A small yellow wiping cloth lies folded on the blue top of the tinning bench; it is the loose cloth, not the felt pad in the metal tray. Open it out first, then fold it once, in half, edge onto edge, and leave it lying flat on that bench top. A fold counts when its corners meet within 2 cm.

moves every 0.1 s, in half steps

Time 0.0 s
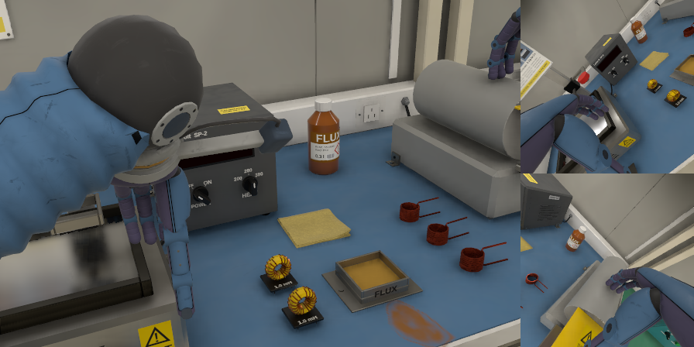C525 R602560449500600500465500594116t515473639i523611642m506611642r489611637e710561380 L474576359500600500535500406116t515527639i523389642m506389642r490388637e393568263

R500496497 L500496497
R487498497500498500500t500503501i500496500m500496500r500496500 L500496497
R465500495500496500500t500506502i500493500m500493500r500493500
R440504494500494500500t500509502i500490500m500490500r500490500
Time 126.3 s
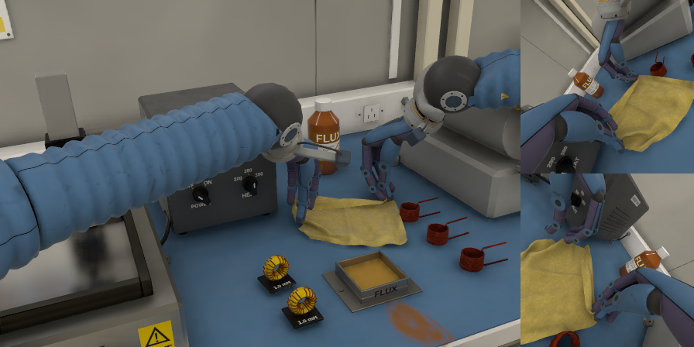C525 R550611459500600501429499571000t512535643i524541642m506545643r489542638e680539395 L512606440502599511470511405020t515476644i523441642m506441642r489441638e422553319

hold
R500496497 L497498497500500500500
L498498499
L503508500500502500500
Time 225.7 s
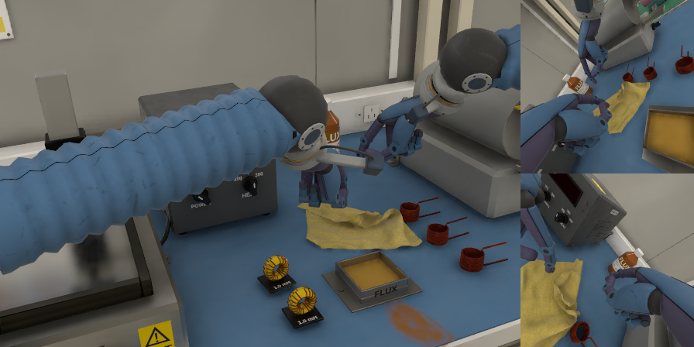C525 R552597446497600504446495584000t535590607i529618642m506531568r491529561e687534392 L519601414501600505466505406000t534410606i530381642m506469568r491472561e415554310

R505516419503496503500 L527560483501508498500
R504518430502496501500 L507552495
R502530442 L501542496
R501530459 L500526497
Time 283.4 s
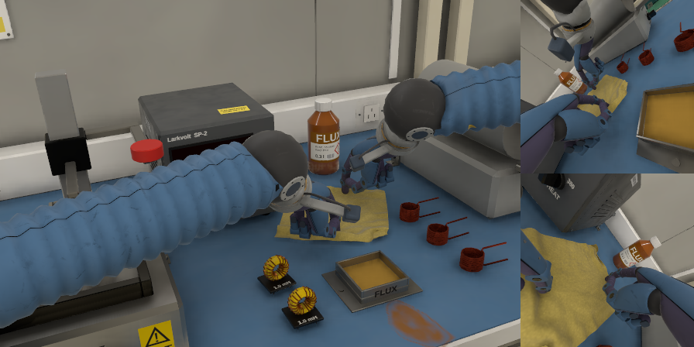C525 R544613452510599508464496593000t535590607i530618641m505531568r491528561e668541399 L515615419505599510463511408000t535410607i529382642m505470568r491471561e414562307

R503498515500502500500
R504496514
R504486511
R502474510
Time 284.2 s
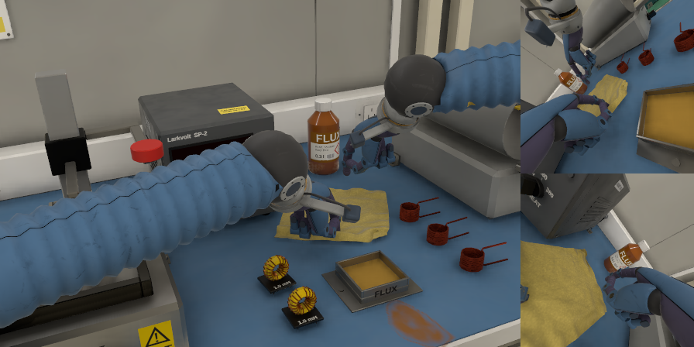C525 R545606456510599508465496594000t535590607i529619642m505531568r491528561e668538399 L515615419505599510463511408000t535410607i529382642m505470568r491471561e414562307

hold
hold
hold
R487496497499488502500
R474494494497476503500
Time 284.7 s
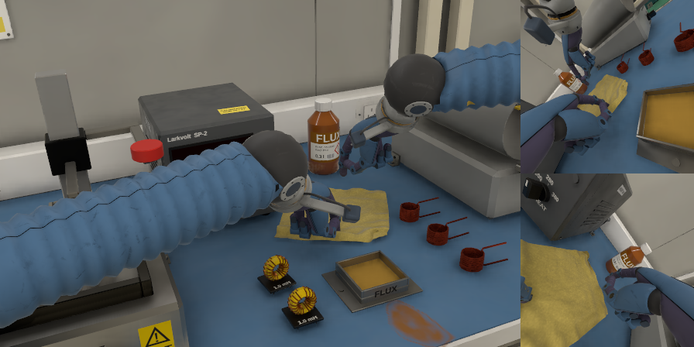C525 R543606456509599508459497591000t535590607i529619642m505531568r491528561e668538399 L515615419505599510463511408000t535410607i529382642m505470568r491471561e414562307

R468494492496470505500 Li500507502
R468496492498470506500
R470496493498470506500
R470496493496470505500
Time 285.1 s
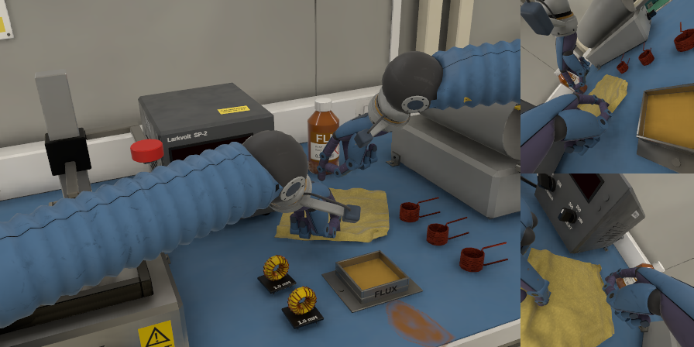C525 R536606455504600507440497580000t535590607i529619642m505531568r491528561e668539399 L515615419505599510463511408000t535410607i530382642m505470568r491471561e414562307

R471502494497474503500
R477514494499478504500
R488526495e492516504
R497534497499496502500
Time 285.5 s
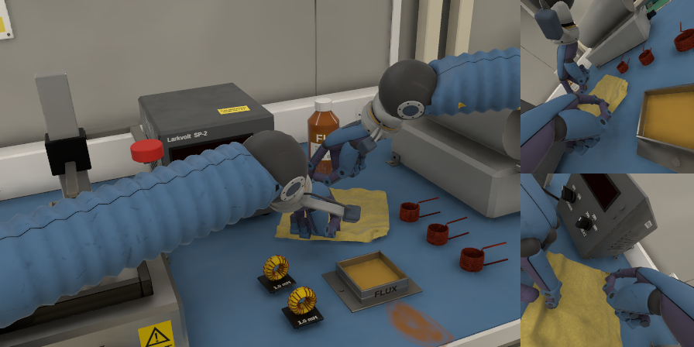C525 R532610454501600506430496572000t535590607i529619642m505531568r491528561e666542400 L515615419505599510463511408000t535410607i530382642m505470568r491471561e414562307

R498528499
R498516499 Li499507503
R497506503500502500500
R496500507500504500500
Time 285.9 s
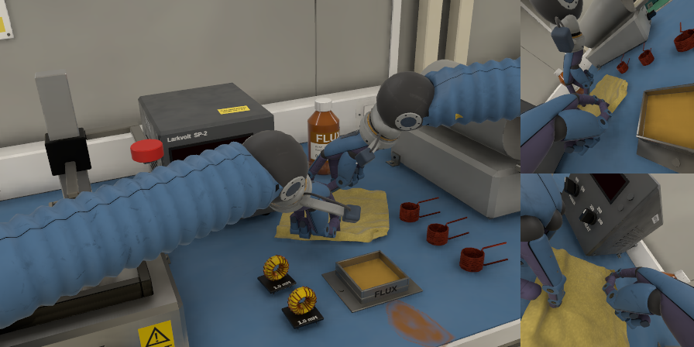C525 R531614455501600506431497572000t535590607i529619641m505531568r491528561e665544400 L515615419505599510463511408000t535410607i529382642m505470568r491471561e414563307

R495498509500504500500
R494498510500504500500i501499501
R494498510500504500500
R495498512500504500500
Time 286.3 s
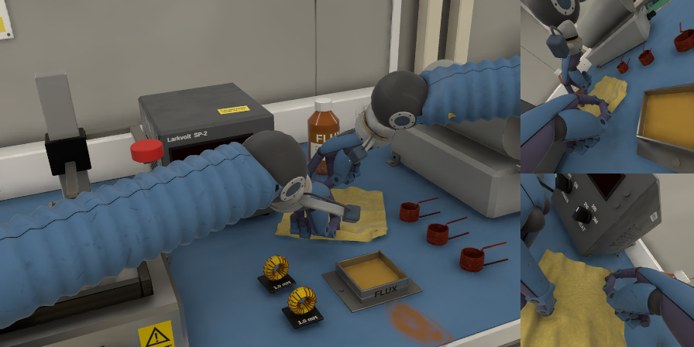C525 R530614457501600506433496574000t535590607i530618642m505531568r491528561e663544401 L515615419505599510463511408000t535410607i529382642m505470568r491471561e414563307

R495498512501506498500
R494500510i499500500
R494498510498504499500
R494498510498504499500i499501499 Li500507503
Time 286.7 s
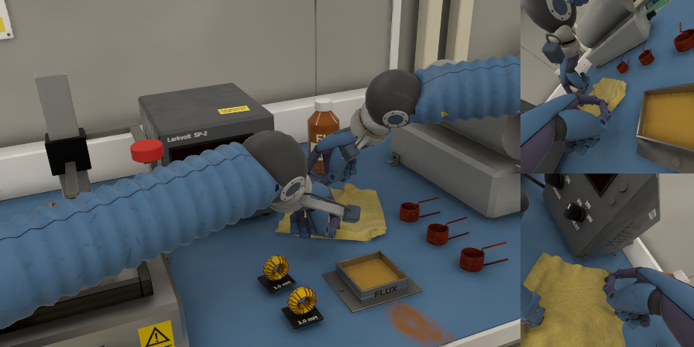C525 R529613460501600506435496576000t535590607i530616643m505531568r491528561e661544401 L515615419505599510463511408000t535410607i529381642m505470568r491471561e414563307

R494500510500506500500
R494500510i499504498
R495500512498504499500
R495498512500506497500i499503499 Li500508502
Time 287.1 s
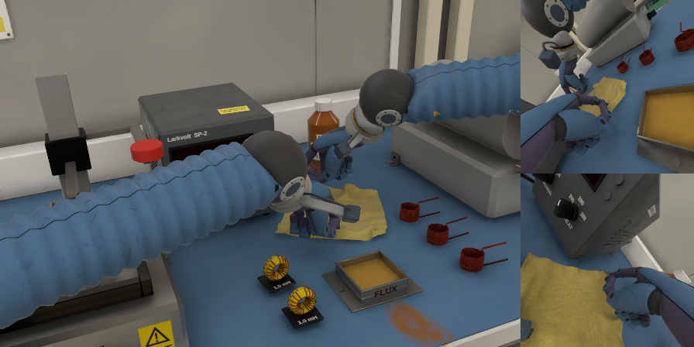C525 R527614462501600506438496578000t535590607i530618641m505531568r491528561e659544402 L515615419505599510463511408000t535410607i529381642m505470568r491471561e414563307

R494496510
R494498510500504500500i499501500 Li500507502
R494498510500506500500i499502500 Li500508503
R494496510
